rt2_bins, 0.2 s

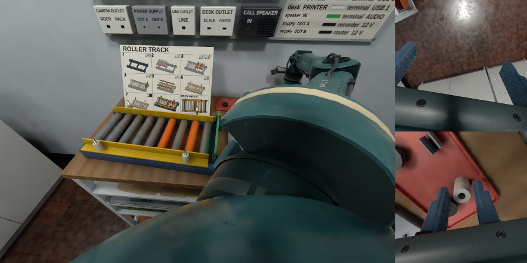R 85 -820 35, 0 0 -100, -1 -100 0, 31. L 433 341 257, 0 0 -100, 0 100 0, 110. Base. Head -56 45. Camera 75 -67 457, 40 -58 -71, -83 -56 0

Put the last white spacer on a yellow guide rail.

0 128 128 127 128 128 128 184 128 128 128 128 128 128 0 128 128 128 128 128
